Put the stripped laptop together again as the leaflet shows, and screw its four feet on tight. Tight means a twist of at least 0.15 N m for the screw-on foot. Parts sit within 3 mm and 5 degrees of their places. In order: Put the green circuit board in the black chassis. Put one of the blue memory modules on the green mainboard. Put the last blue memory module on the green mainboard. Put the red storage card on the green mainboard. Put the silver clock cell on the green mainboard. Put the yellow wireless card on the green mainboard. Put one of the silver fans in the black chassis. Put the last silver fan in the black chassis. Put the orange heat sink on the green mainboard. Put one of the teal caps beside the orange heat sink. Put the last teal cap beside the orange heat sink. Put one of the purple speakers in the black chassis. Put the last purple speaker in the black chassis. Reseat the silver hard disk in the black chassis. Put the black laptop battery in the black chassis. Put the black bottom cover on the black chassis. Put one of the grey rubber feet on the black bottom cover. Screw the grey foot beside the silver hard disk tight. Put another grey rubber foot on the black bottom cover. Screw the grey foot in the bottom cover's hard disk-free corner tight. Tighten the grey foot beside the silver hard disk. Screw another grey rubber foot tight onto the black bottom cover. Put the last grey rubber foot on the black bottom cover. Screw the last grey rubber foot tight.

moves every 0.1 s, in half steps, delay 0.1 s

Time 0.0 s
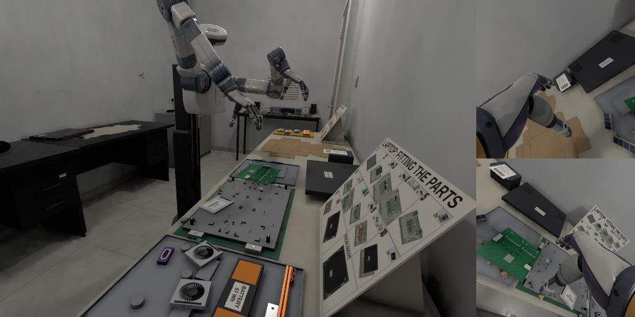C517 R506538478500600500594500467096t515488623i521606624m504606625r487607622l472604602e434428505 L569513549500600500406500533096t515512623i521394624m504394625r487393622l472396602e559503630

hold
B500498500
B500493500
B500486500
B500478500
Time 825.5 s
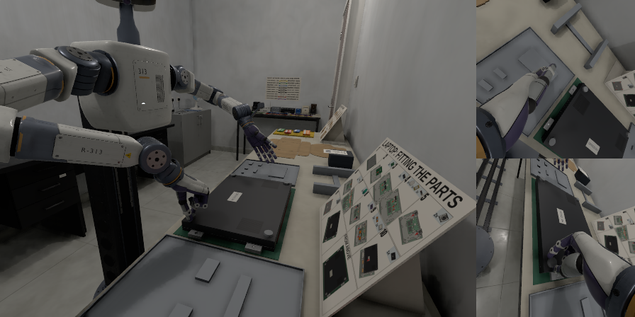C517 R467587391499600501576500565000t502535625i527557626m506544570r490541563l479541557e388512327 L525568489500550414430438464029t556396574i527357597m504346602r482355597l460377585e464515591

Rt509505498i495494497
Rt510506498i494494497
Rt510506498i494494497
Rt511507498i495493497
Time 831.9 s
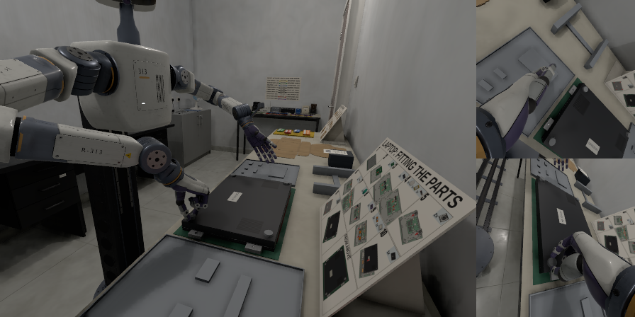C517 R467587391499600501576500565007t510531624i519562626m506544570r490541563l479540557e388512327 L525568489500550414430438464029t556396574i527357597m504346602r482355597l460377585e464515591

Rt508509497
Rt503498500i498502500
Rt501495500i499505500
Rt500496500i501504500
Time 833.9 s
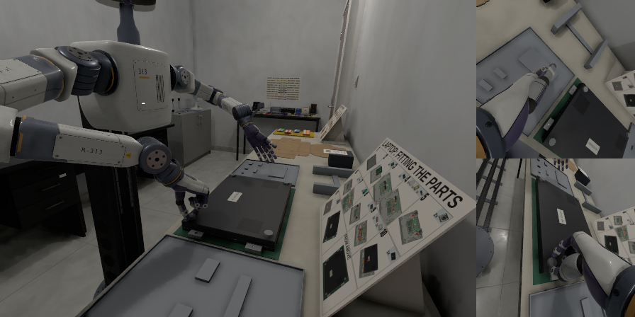C517 R467587391499600501576500565008t512530624i517563626m506544570r490541563l479540557e388512327 L525568489500550414430438464029t556396574i527357597m504346602r482355597l460377585e464515591

Rt504499500i498501500
Rt502496500i499504500
Rt501495500i500504500
Rt497497500i504503500
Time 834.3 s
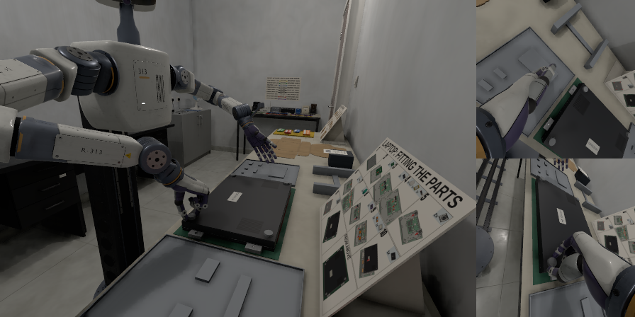C517 R467587391499600501576500565013t515527624i515566626m506544570r490541563l479540557e388512327 L525568489500550414430438464029t556396574i527357597m504346602r482355597l460377585e464515591

Rt491500500i509500500
Rt486505500i512495500
Rt487507500i511493500
Rt494508500i505493500
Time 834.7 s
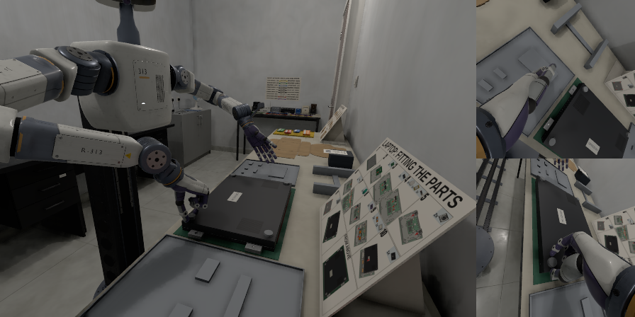C517 R467587391499600501576500565009t501529625i528563626m506544570r490541563l479540557e388512327 L525568489500550414430438464029t556396574i527357597m504346602r482355597l460377585e464515591

Rt503509499i499492499
Rt508511499i495490498
Rt509507499i495492498
hold
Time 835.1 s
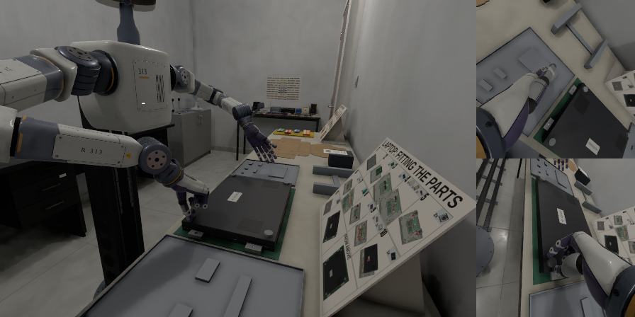C517 R467587391499600501576500565000t502536624i528557626m506544570r490541563l479540557e388512327 L525568489500550414430438464029t556396574i527357597m504346602r482355597l460377585e464515591

Rt508505499i495494497
Rt509505499
Rt510505498i495494497
Rt511506498i495494497
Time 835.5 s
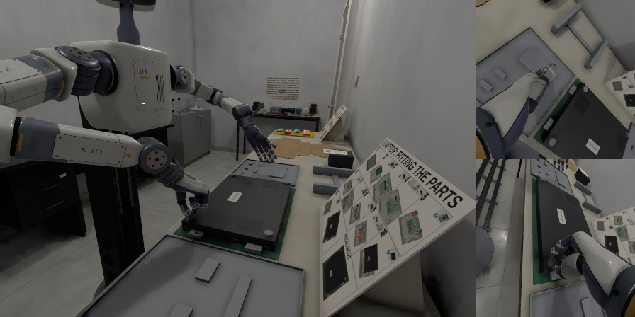C517 R467587391499600501576500565003t505533624i524559626m506544570r490541563l479540557e388512327 L525568489500550414430438464029t556396574i527357597m504346602r482355597l460377585e464515591

Rt511507498i494493497
Rt510508497i494492497
Rt509509497
Rt504500500i497500500
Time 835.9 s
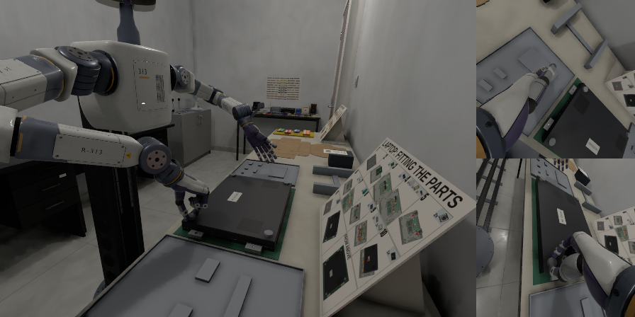C517 R467587391499600501576500565008t513530624i516563626m506544570r490541563l479540557e388512327 L525568489500550414430438464029t556396574i527357597m504346602r482355597l460377585e464515591

Rt502497500i499503500
Rt501495500i500505500
Rt499496500i502503500
Rt493499500i507501500
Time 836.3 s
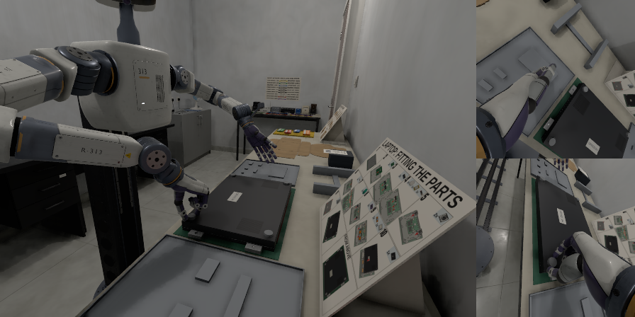C517 R467587391499600501576500565015t514526624i516567626m506544570r490541563l479540557e388512327 L525568489500550414430438464029t556396574i527357597m504346602r482355597l460377585e464515591

Rt488504500i511497500
Rt487507500i513494500
Rt492508500i508493500
Rt499508500i501492499
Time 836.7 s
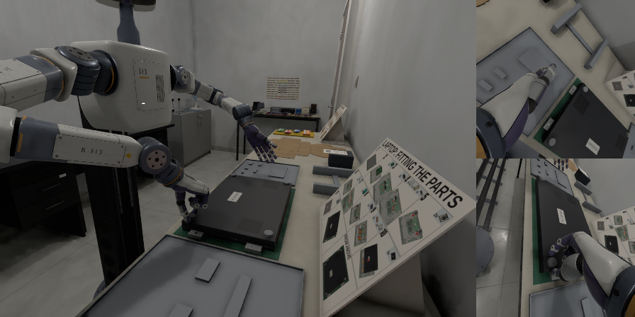C517 R467587391499600501576500565007t500531624i530562626m506544570r490541563l479540557e388512327 L525568489500550414430438464029t556396574i527357597m504346602r482355597l460377585e464515591

Rt506510499i495490498
Rt508510498i494490497
Rt508506499i495493498
Rt508505499i496494498
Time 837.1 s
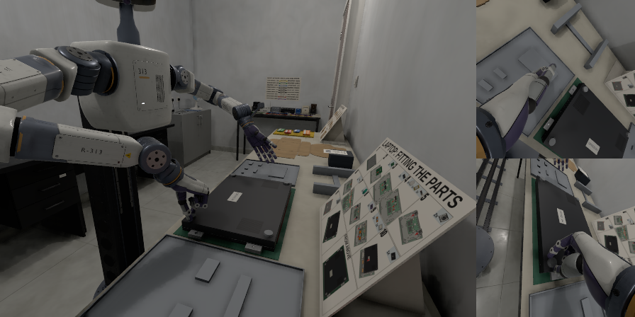C517 R467587391499600501576500565000t503536624i527557626m506544570r490541563l479540557e388512327 L525568489500550414430438464029t556396574i527357597m504346602r482355597l460377585e464515591

Rt509505499i496494498
Rt510505499i496494498
Rt511506498i495494497
Rt511506498i494494497
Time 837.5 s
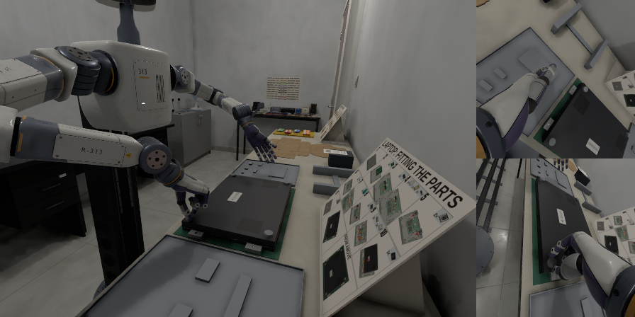C517 R467587391499600501576500565004t506533624i524559626m506544570r490541563l479540557e388512327 L525568489500550414430438464029t556396574i527357597m504346602r482355597l460377585e464515591

Rt510507498i494493497
Rt509509497i495492497
Rt508510497
Rt503498500i498502500
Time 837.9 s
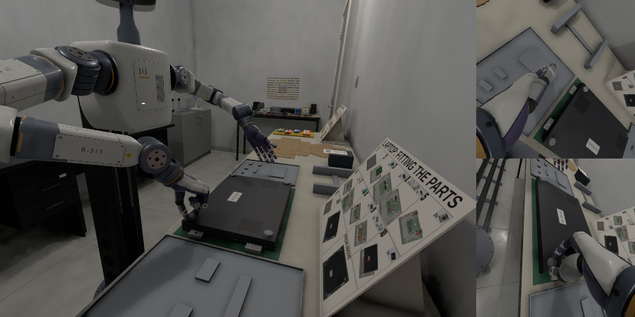C517 R467587391499600501576500565007t514530624i516562626m506544570r490541563l479540557e388512327 L525568489500550414430438464029t556396574i527357597m504346602r482355597l460377585e464515591

Rt501495500i500505500
Rt500495500
Rt496497500i505503500
Rt490501500i510499500
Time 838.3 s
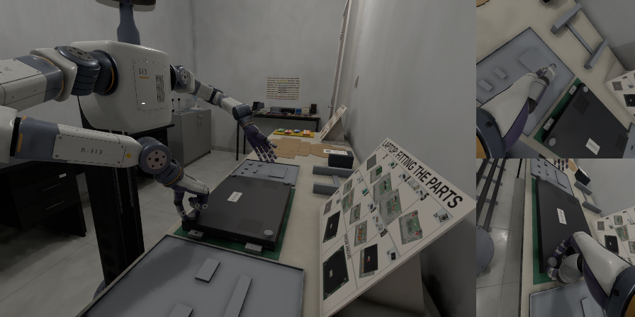C517 R467587391499600501576500565015t514526624i517567626m506544570r490541563l479540557e388512327 L525568489500550414430438464029t556396574i527357597m504346602r482355597l460377585e464515591

Rt486506500i513495500
Rt488507500i510493500
Rt496508500i504492500
Rt503509499i497491498
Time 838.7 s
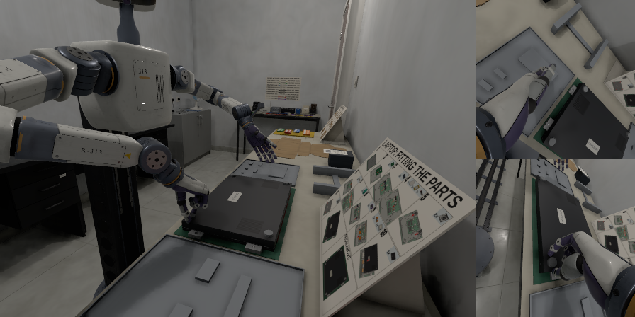C517 R467587391499600501576500565005t500532624i530560626m506544570r490541563l479540557e388512327 L525568489500550414430438464029t556396574i527357597m504346602r482355597l460377585e464515591

Rt508511499i494490497
Rt509506500i495493498
hold
Rt509505499i496494498
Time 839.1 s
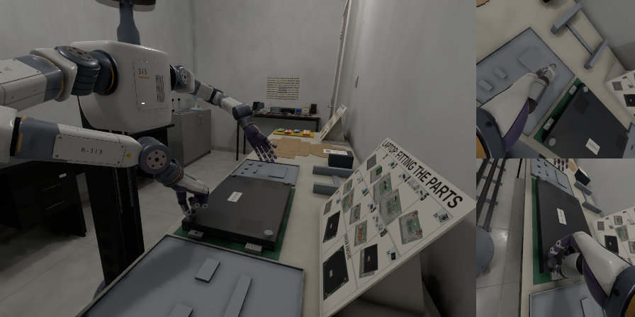C517 R467587391499600501576500565001t503535625i527557626m506544570r490541563l479540557e388512327 L525568489500550414430438464029t556396574i527357597m504346602r482355597l460377585e464515591

Rt509505498i495494497
Rt510506498i494494497
Rt510507498i494494497
Rt510508497i495493497
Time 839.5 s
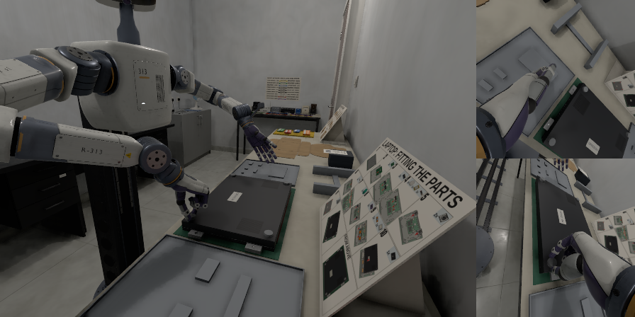C517 R467587391499600501576500565006t508532624i521561626m506544570r490541563l479540557e388512327 L525568489500550414430438464029t556396574i527357597m504346602r482355597l460377585e464515591

Rt510509497i496492497
Ri497491497
Rt504499500i497501500
Rt502496500i499503500
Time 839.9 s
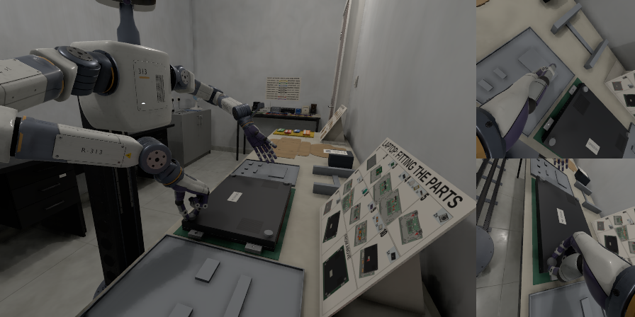C517 R467587391499600501576500565009t514530624i516563626m506544570r490541563l479540557e388512327 L525568489500550414430438464029t556396574i527357597m504346602r482355597l460377585e464515591

Rt501495500i500505500
Rt498497500i503503500
Rt492500500i508500500
Rt487504500i512496500
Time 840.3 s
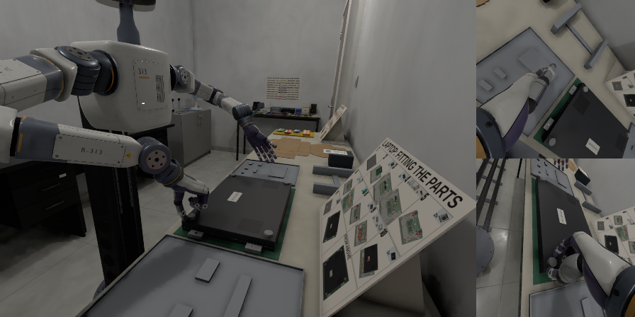C517 R467587391499600501576500565014t512526624i519567626m506544570r490541563l479540557e388512327 L525568489500550414430438464029t556396574i527357597m504346602r482355597l460377585e464515591

Rt487507500i512493500
Rt492508500i506493500
Rt501509500i500492499
Rt507510499i495490498
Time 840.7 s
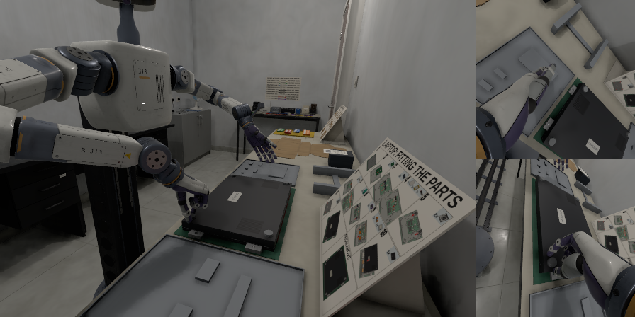C517 R467587391499600501576500565002t500534625i530559626m506544570r490541563l479540557e388512327 L525568489500550414430438464029t556396574i527357597m504346602r482355597l460377585e464515591

Rt508509498i494490497
Rt508505499i495494498
Rt509505500
Rt510505499i496495497
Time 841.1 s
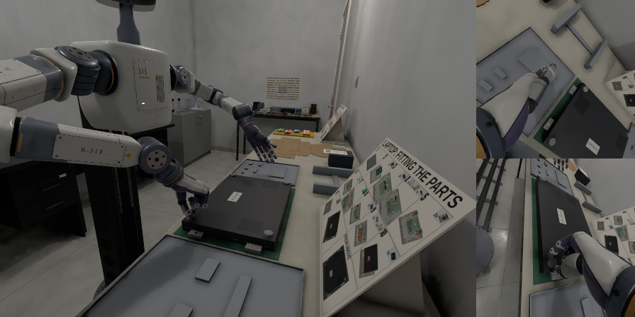C517 R467587391499600501576500565001t503535624i526558626m506544570r490541563l479540557e388512327 L525568489500550414430438464029t556396574i527357597m504346602r482355597l460377585e464515591

Rt510505498i495494497
Rt510506498i494494497
Rt510507498i494493498
Rt510508497i495492497
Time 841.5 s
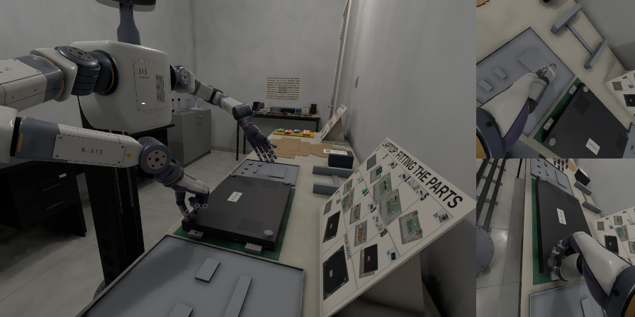C517 R467587391499600501576500565006t508531624i521561626m506544570r490541563l479540557e388512327 L525568489500550414430438464029t556396574i527357597m504346602r482355597l460377585e464515591

Rt509509497i496491497
Rt508510497i498491497
Rt503498500i498502500
Rt501495500i499505500
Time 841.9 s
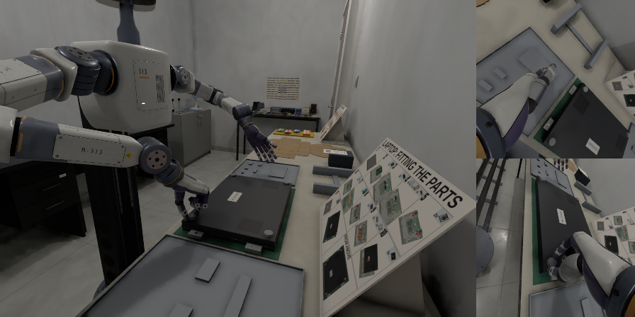C517 R467587391499600501576500565009t515530624i515563626m506544570r490541563l479540557e388512327 L525568489500550414430438464029t556396574i527357597m504346602r482355597l460377585e464515591

Rt499495500i501504500
Rt494498500i506502500
Rt489502500i511498500
Rt487506500i513494500
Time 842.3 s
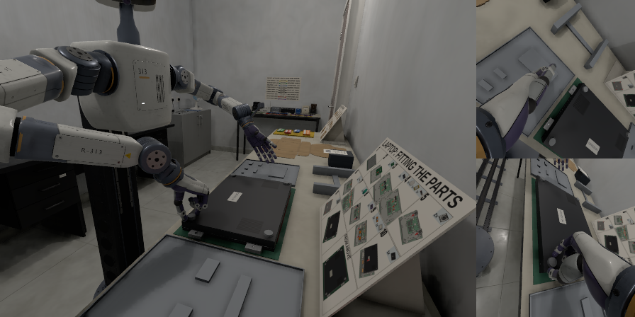C517 R467587391499600501576500565014t509526624i522566626m506544570r490541563l479540557e388512327 L525568489500550414430438464029t556396574i527357597m504346602r482355597l460377585e464515591

Rt490508500i509493500
Rt497508500i502492499
Rt505510499i497491498
Rt508510499i494490497
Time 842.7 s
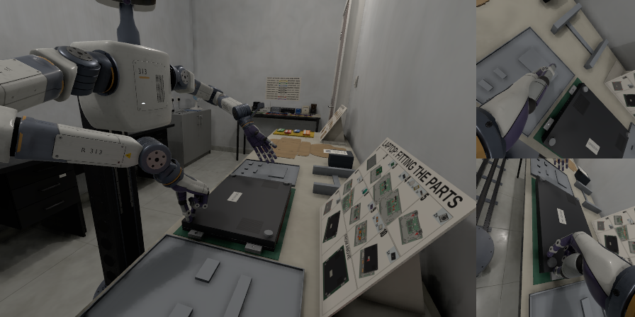C517 R467587391499600501576500565000t501535624i529557625m506544570r490541563l479540557e388512327 L525568489500550414430438464029t556396574i527357597m504346602r482355597l460377585e464515591

Rt508506499i495493498
Rt509505499i496494498
Ri496495498
Rt509505499i495495498
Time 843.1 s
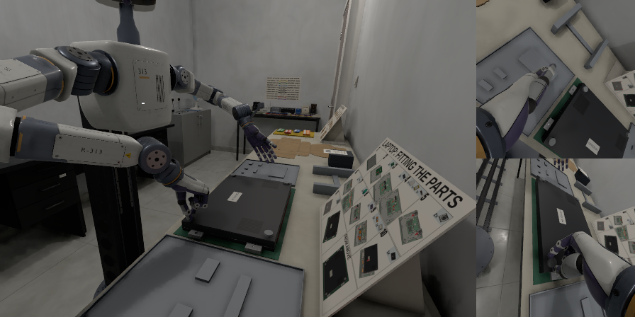C517 R467587391499600501576500565001t504535624i526558626m506544570r490541563l479540557e388512327 L525568489500550414430438464029t556396574i527357597m504346602r482355597l460377585e464515591

Rt510505498i494494497
Rt511506498i495494497
Rt511507498i495493497
Ri496492497
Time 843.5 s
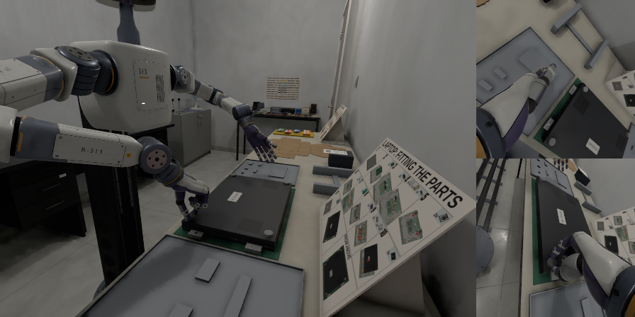C517 R467587391499600501576500565006t510531624i520562626m506544570r490541563l479540557e388512327 L525568489500550414430438464029t556396574i527357597m504346602r482355597l460377585e464515591

Rt508509497
Rt504499500i498501500
Rt502496500i498504500
Rt501495500i499505500
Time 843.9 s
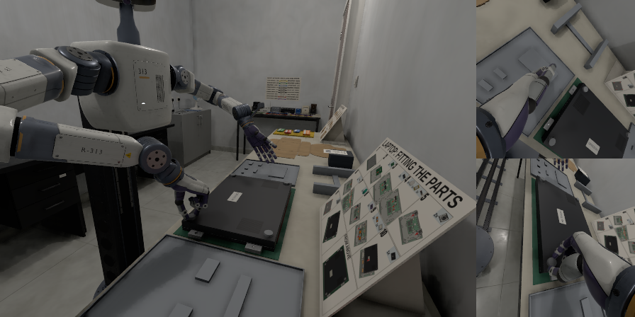C517 R467587391499600501576500565010t514529624i516564626m506544570r490541563l479540557e388512327 L525568489500550414430438464029t556396574i527357597m504346602r482355597l460377585e464515591

Rt497497500i503503500
Rt491500500i509500500
Rt487505500i513495500
Rt488507500i512493500
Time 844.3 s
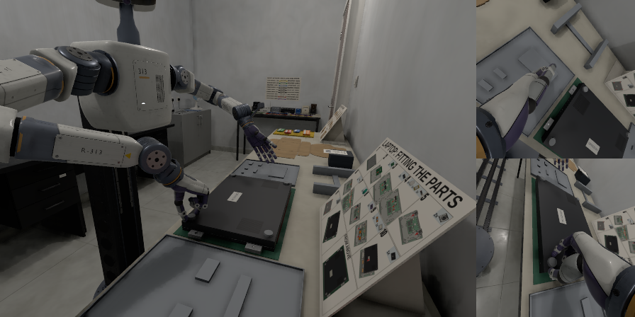C517 R467587391499600501576500565012t506527624i524565626m506544570r490541563l479540557e388512327 L525568489500550414430438464029t556396574i527357597m504346602r482355597l460377585e464515591

Rt494508500i505493500
Rt502509499i498492498
Rt507510499i494490498
Rt509507499
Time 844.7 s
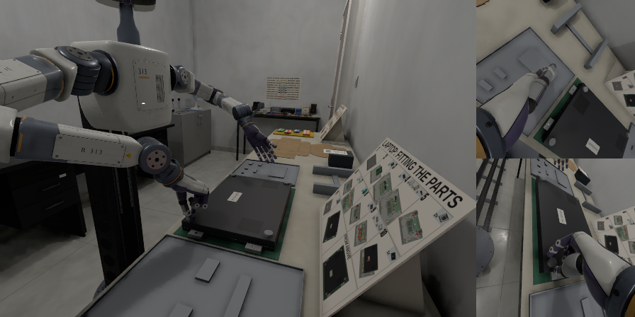C517 R467587391499600501576500565000t502536624i528557625m506544570r490541563l479540557e388512327 L525568489500550414430438464029t556396574i527357597m504346602r482355597l460377585e464515591

Rt508505500
Rt508505499i496494497
Rt509505499i495495497
Rt510505498i495495497
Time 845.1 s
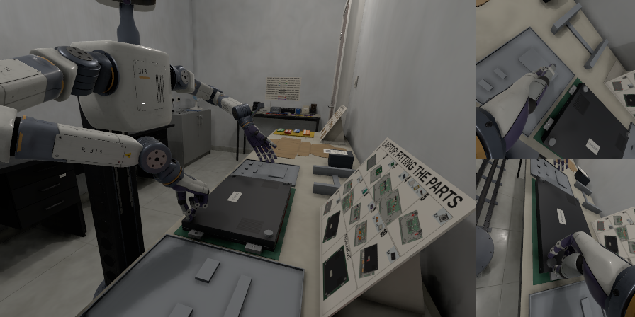C517 R467587391499600501576500565001t504534624i525558626m506544570r490541563l479540557e388512327 L525568489500550414430438464029t556396574i527357597m504346602r482355597l460377585e464515591

Rt511506498i495494497
Rt511507498i495493498
Rt510508498i495493498
Rt509509497i496492497
